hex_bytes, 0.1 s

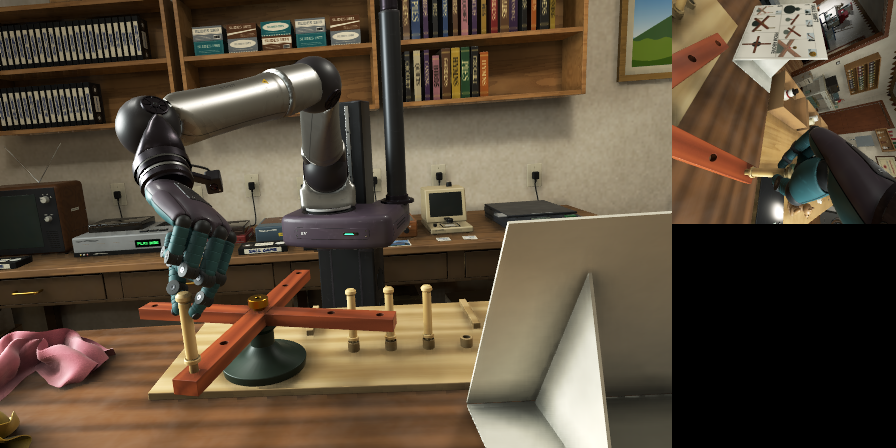R -171 169 475, -21 90 -38, 88 0 -48, 1, tips 16 35 124, 16 59 125, 7 44 68, -10 42 60, -21 40 54. Base. Camera 348, -1 19 98, 100 7 0

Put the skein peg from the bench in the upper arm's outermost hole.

80A803821800800800FFF800800800800800800800800800800800800800800800800800800
